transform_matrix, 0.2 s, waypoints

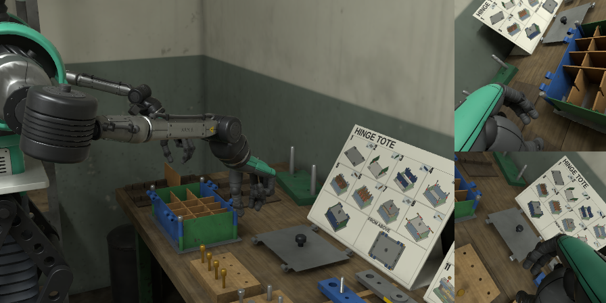R 436 -329 203, 0 0 -100, 90 43 0, 31, tips 15 24 124, 24 70 125, 6 70 125, -10 40 66, -22 39 60. L 470 214 139, 4 -3 -100, -80 60 -5, 26, tips 15 -26 124, 24 -67 125, 6 -68 125, -10 -41 66, -22 -39 60. Base. Camera -39 -1276 664, 39 87 -31, 91 -41 0
right matrix: -0.428 0.904 -0.003 0.436 0.904 0.428 -0.002 -0.329 -0.001 -0.003 -1.000 0.203; gripper: 0.031; thumb: 0.015 0.024 0.124; index: 0.024 0.070 0.125; middle: 0.006 0.070 0.125; ring: -0.010 0.040 0.066; little: -0.022 0.039 0.060
left matrix: -0.600 -0.799 0.041 0.470 -0.800 0.599 -0.032 0.214 0.001 -0.052 -0.999 0.139; gripper: 0.026; thumb: 0.015 -0.026 0.124; index: 0.024 -0.067 0.125; middle: 0.006 -0.068 0.125; ring: -0.010 -0.041 0.066; little: -0.022 -0.039 0.060
base: 0.000 0.000 0.000

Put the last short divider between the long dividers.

right matrix: -0.428 0.904 -0.003 0.436 0.904 0.428 -0.003 -0.329 -0.001 -0.003 -1.000 0.203
left matrix: -0.460 -0.887 0.046 0.474 -0.888 0.459 -0.025 0.245 0.001 -0.052 -0.999 0.138; index: 0.024 -0.068 0.125; little: -0.021 -0.039 0.060
